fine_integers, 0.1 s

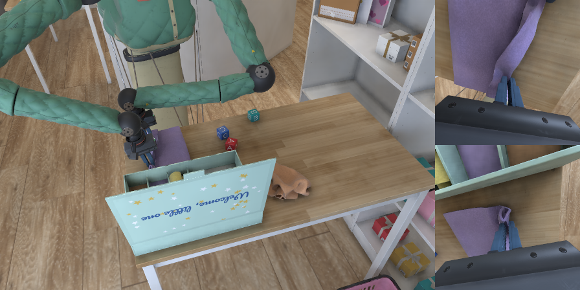R 534 -229 20, 3 19 -98, -15 -97 -19, 7. L 394 -188 20, 3 19 -98, -15 -97 -19, 5. Base. Camera 1492 -335 962, -68 28 -68, 42 91 -4
53403,-22869,1959,-29434,2259,-259,748,39395,-18812,2011,-29381,2315,-213,508,0,0,0

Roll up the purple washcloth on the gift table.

53438,-22720,1731,-29442,2244,-260,727,39500,-18703,1606,-29395,2304,-236,485,4,7,2
